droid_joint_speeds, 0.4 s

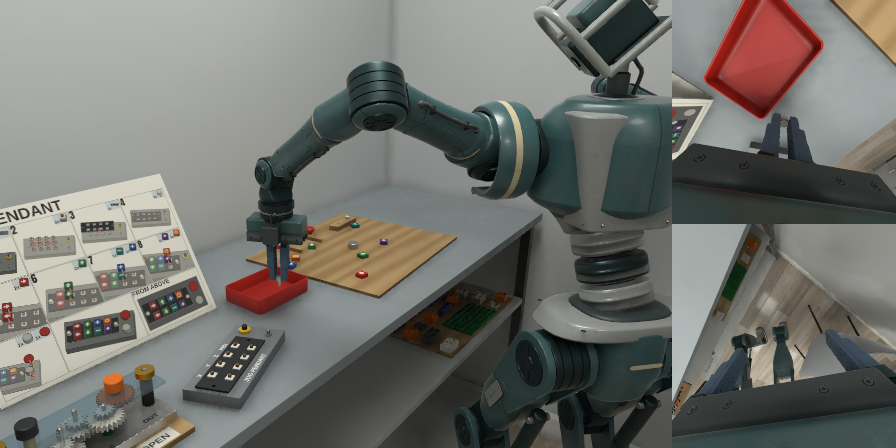R joints 74 52 -55 125 95 -114 71, 358 -212 205, 0 0 -100, 0 -100 0, 110. L joints 50 130 -87 106 -71 57 -52, 125 619 85, 0 0 -100, -39 -92 0, 11. Torso joints 380. Base. Camera -919 695 549, 93 -17 -33, -18 -98 0

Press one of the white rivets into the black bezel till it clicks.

[0.00, 0.00, 0.00, 0.00, 0.00, 0.00, 0.00, 0.00, 0.27, 0.25, -0.43, -0.36, 0.17, 0.04, -0.75, 1.00, 0.000, 0.000, 0.000, 0.000]
